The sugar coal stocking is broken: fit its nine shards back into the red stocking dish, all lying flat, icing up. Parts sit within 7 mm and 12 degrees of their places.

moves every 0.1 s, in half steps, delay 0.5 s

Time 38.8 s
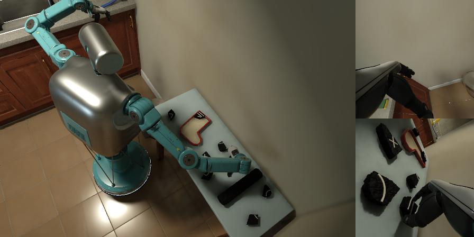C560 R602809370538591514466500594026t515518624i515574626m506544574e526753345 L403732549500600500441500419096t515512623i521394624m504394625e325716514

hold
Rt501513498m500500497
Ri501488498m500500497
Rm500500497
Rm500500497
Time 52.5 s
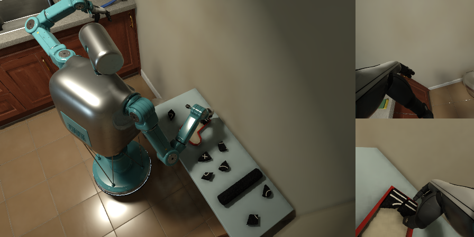C560 R563806430500600500581500559034t514513624i515580626m506544565e504783360 L403732549500600500441500419096t515512623i521394624m504394625e325716514

R500482500m500500501
R501464498t500501500
R502448486499496502500
R500444469499492502500
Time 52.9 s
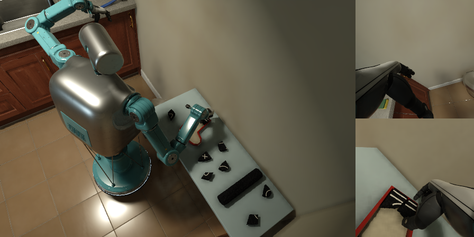C560 R563806430500600500581500559037t515511624i515583626m506544573e504783360 L403732549500600500441500419096t515512623i521394624m504394625e325716514

R500456438500484500500
R498474406500476500500
R499488382500470500500e452478425
R500496368499466502500e444478429
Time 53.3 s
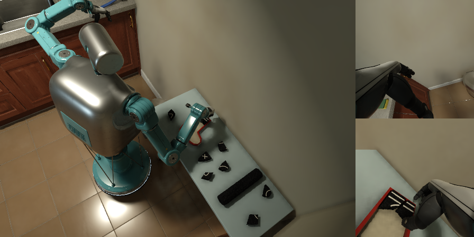C560 R563802430500600500581500559037t515511624i515583626m506544574e506782360 L403732549500600500441500419096t515512623i521394624m504394625e325716514

R500500361499466502500e446476438
R500502359500466500500 L500500500
R500502359500466500500
R500502359499464502500
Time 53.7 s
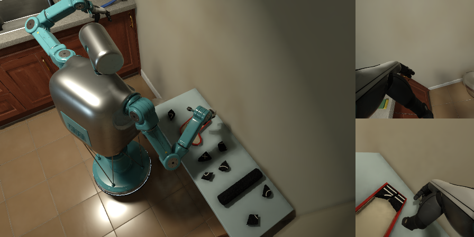C560 R563793417500600500574500568037t515511624i515583626m506544574e506778351 L403732549500600500441500419096t515512623i521394624m504394625e325716514

R500502359498464501500
R500502361498466501500
R498510375498468501500
R500522392498472501500
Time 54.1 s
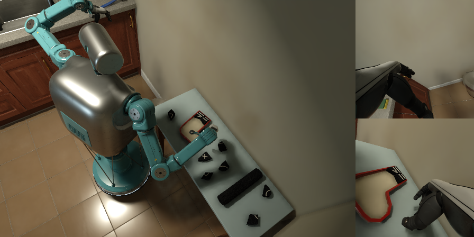C560 R563792388500600500554500584037t515511624i515583626m506544574e494773337 L403732549500600500441500419096t515512623i521394624m504394625e325716514

R500536423498480501500
R500542452498488501500
R498536477
R500522494
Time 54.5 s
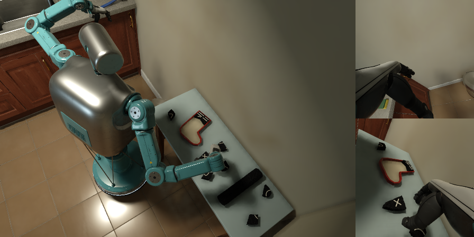C560 R563792359500600501531499595037t515511624i515583626m506544574e491765329 L403732549500600500441500419096t515512623i521394624m504394625e325716514

R500512500
hold
hold
hold
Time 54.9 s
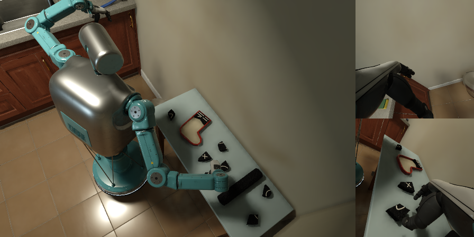C560 R562798341500600501516499599037t515511624i515583626m506544574e494761327 L403732549500600500441500419096t515512623i521394624m504394625e325716514

R495508505
R490516508500498500500
R490524508
R492528506t500503500i501498500
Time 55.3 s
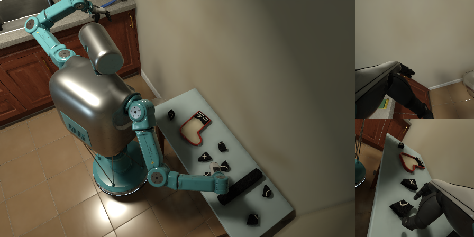C560 R562801340500600500515500599037t515511624i515583626m506544574e494761328 L403732549500600500441500419096t515512623i521394624m504394625e325716514

R495526503t500502500
R498520501t500506500i501494500m500500499
Rt500503500i500497500m499500500
R500502500t500504500i500496500m500500499
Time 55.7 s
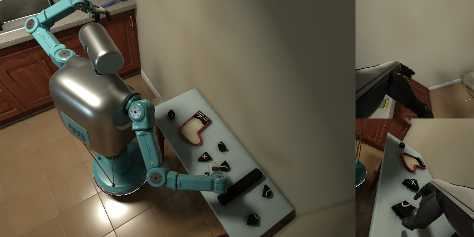C560 R561803341500600500514500599037t515511624i515583626m506544574e493762328 L403732549500600500441500419096t515512623i521394624m504394625e325716514

Rt499500500i499500500m500500501
Rt500504500i500495500
R500500500i500494500
Rt500504500
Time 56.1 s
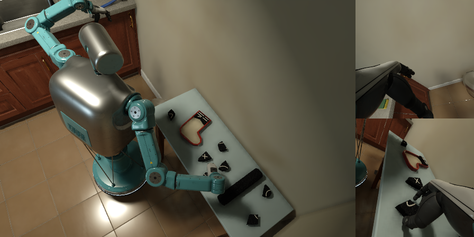C560 R560808342500600500514500599031t515515624i516579626m506544574e492764329 L403732549500600500441500419096t515512623i521394624m504394625e325716514

Rt500504500i500494500
Rt500504500i500494500
Rt500501500i500497499
Rt500506499i500493498m500500498
Rt500511498i501489497m500500497
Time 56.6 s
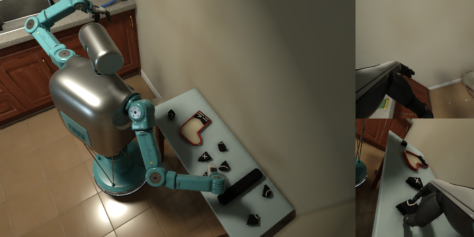C560 R560808342500600500514500599024t515519624i515573626m506543575e492764329 L403732549500600500441500419096t515512623i521394624m504394625e325716514

Rt501514497i502487497
Rt501514497i502487497m500500497
Rm500500497
Rm500500497
Ri501486497m500500497
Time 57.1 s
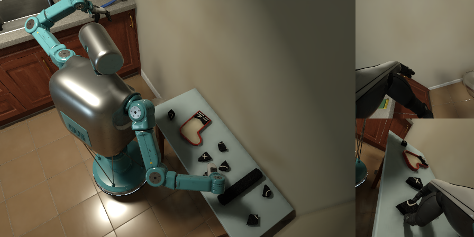C560 R560808342500600500514500599022t515520624i515570625m506544574e492764329 L403732549500600500441500419096t515512623i521394624m504394625e325716514

R500494500
R500482500m500500497
R500464500
R500446500m500500497
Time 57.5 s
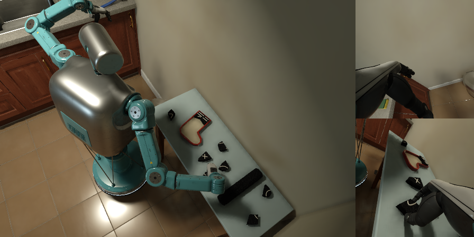C560 R560808342500600500514500599020t515521624i516570625m506544570e492764329 L403732549500600500441500419096t515512623i521394624m504394625e325716514

R500440506500496500500
R499444518500492500500e505472483
R497460543500484500500m500501498e508474486
R493480571502474501500
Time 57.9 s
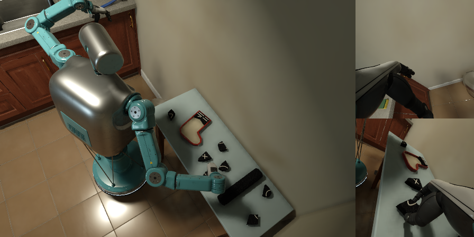C560 R560806342500600500514500599020t515521624i515570625m506544567e492764329 L403732549500600500441500419096t515512623i521394624m504394625e325716514

R491492595502466501500
R490498613499460502500
R488500623500456500500
R487500625502454501500
